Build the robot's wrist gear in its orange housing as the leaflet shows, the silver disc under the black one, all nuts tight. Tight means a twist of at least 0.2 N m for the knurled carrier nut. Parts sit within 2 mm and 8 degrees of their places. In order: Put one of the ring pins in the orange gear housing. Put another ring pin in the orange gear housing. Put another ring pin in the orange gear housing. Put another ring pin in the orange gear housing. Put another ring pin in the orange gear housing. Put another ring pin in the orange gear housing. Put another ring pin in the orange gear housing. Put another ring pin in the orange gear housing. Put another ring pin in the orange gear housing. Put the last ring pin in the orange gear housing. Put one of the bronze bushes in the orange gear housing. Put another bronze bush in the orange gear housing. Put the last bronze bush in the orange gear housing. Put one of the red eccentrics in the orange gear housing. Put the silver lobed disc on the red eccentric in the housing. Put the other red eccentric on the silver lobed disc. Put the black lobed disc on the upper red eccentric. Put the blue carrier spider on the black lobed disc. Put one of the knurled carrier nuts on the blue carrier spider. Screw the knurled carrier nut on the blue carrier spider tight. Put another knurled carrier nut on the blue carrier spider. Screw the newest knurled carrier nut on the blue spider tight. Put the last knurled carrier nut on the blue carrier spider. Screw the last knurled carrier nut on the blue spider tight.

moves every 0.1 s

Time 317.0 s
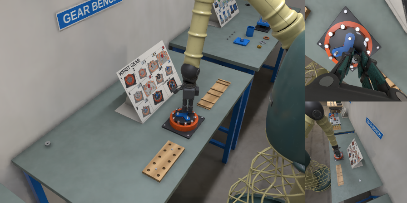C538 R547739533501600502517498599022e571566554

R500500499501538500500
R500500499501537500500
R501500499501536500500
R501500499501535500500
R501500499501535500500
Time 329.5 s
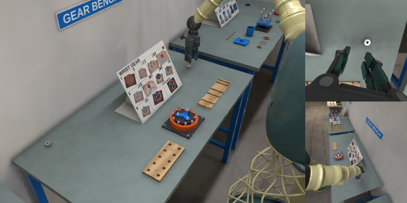C538 R564733651500600500575500566043e635580625

R499514539500489500500
R499523532501491500500
R499528518501495500500
R498526505e493520508
R499519499501500501500
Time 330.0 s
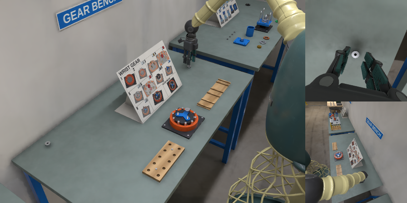C538 R563746663501600500568500574043e636595634

R500511497
hold
hold
hold
hold
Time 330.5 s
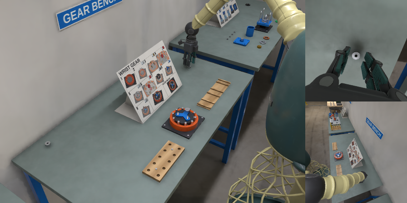C538 R563747663500600500568500574043e635596634

hold
hold
R501502500500500500493
R501504499
R500504499
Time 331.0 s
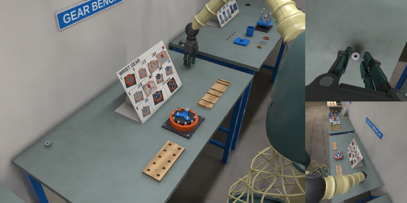C538 R564749663500600500568500574036e634597635

R500504499
R501505499
R501505499
R500505500
R500505500
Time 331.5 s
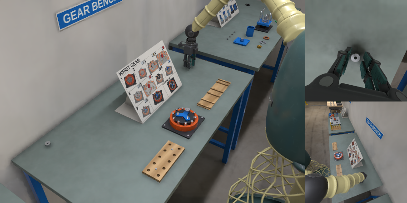C538 R564752663500600500568500574036e633599635

R500504499
R500503499
R500503499
R500502499
R500501500
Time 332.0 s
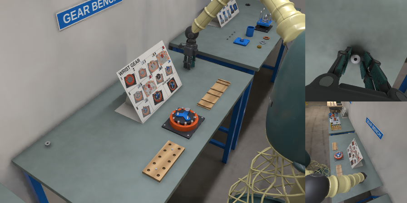C538 R564754663500600500568500574036e632600636

hold
R500499499
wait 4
R500499499
hold
hold
R500498498500500500497
R500498497500500500490
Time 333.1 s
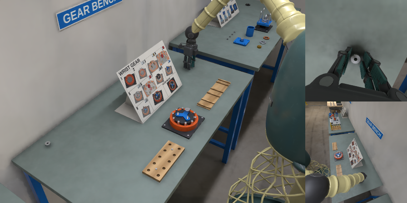C538 R564754663500600500568500574033e632600636

R499498498500500500496
hold
hold
R501500499500500500496
hold
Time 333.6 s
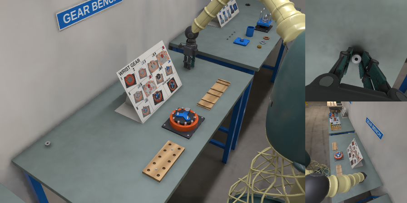C538 R564753662500600500568500574029e632600635

R500499499500500500492
hold
hold
R500499500500500500493
hold
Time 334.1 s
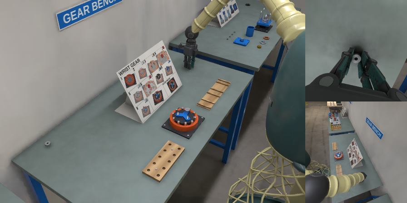C538 R563753662500600500568500574023e632600636

R500499499
hold
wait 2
R500494499
R500486499
R500473499e512485496
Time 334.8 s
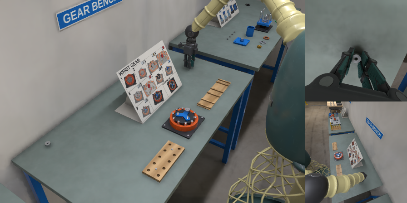C538 R563751663500600500568500574022e633598635

R501463498
R501458495500499500500e517475492
R501460489500498499500
R500470477500495499500e509476489
R501480467500492499500
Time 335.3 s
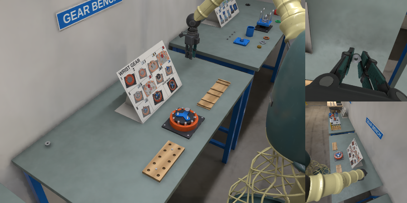C538 R564731657500600500565500576022e641585630

R501489460500490499500
R501494457500490500500e495484488
R501497455500490500500
R501497456499490500500e493487489
R501497457499490500500
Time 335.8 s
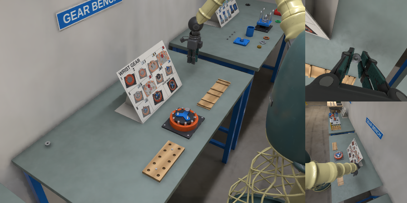C538 R564728635500600501549499587022e637575623

R501497457499491500500e490488488
R498497456500490500500e487489487
R496498457500490500500
R495499457500490500500
R494499457499491500500e481492486
